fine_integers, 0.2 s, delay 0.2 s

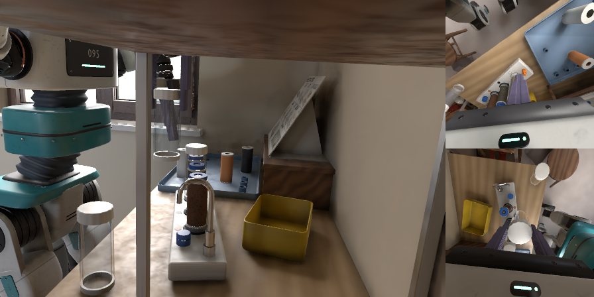R 425 -145 315, 0 0 -100, -100 -9 0, 58. L 346 84 200, 25 -8 -97, 28 96 0, 0. Base. Camera 707 -806 381, -23 95 -21, 97 24 5
42478,-14486,31526,23148,-21216,33,5775,34612,8381,19996,4102,28529,-597,0,0,0,0

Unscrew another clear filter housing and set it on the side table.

41016,-17269,31621,20165,-24075,55,4775,32548,16502,21351,4346,30108,-247,2288,0,1,3
